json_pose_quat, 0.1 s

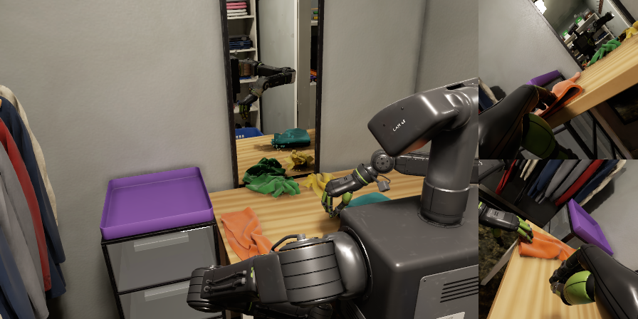R 499 -54 952, 13 14 -98, 25 95 17, 0, tips 14 43 123, 21 51 126, 4 49 124, -13 51 122, -28 53 109. L 442 141 780, 68 14 -72, -70 -15 -70, 92, tips 15 6 124, 21 -101 125, 4 -101 125, -12 -101 122, -28 -100 104. Base. Camera -409 413 1580, 90 -18 -40, -22 -97 -6
{"right": {"position": [0.499, -0.054, 0.952], "rotation": [0.056, 0.133, 0.986, 0.080], "gripper": 0.000, "thumb": [0.014, 0.043, 0.123], "index": [0.021, 0.051, 0.126], "middle": [0.004, 0.049, 0.124], "ring": [-0.013, 0.051, 0.122], "little": [-0.028, 0.053, 0.109]}, "left": {"position": [0.442, 0.141, 0.780], "rotation": [0.292, -0.718, 0.585, -0.239], "gripper": 0.092, "thumb": [0.015, 0.006, 0.124], "index": [0.021, -0.101, 0.125], "middle": [0.004, -0.101, 0.125], "ring": [-0.012, -0.101, 0.122], "little": [-0.028, -0.100, 0.104]}, "base": [0.000, 0.000, 0.000]}

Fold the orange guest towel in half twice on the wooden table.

{"right": {"thumb": [0.016, 0.058, 0.117], "index": [0.020, 0.041, 0.122], "middle": [0.004, 0.046, 0.123], "ring": [-0.013, 0.050, 0.122]}, "left": {"position": [0.437, 0.141, 0.778], "rotation": [0.300, -0.699, 0.595, -0.259], "gripper": 0.089, "thumb": [0.015, 0.005, 0.124], "index": [0.021, -0.099, 0.126], "middle": [0.004, -0.098, 0.125], "ring": [-0.012, -0.099, 0.122], "little": [-0.028, -0.097, 0.106]}}
